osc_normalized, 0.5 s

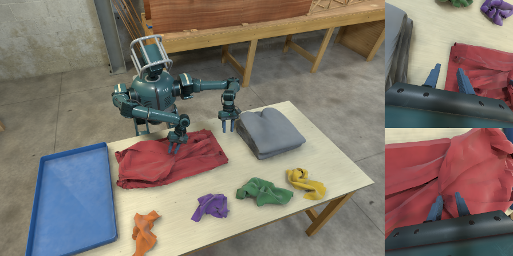R 464 8 881, 20 -43 -88, -3 -90 43, 30. L 474 351 961, 41 -11 -90, -2 -99 11, 40. Base. Camera 1340 -149 1938, -68 22 -70, 30 95 0

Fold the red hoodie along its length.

[-0.021, 0.040, 0.087, 0.000, 0.000, 0.000, 0.45, 0.000, 0.000, 0.000, 0.000, 0.000, 0.000, 0.27, 0.000, 0.000, 0.000]
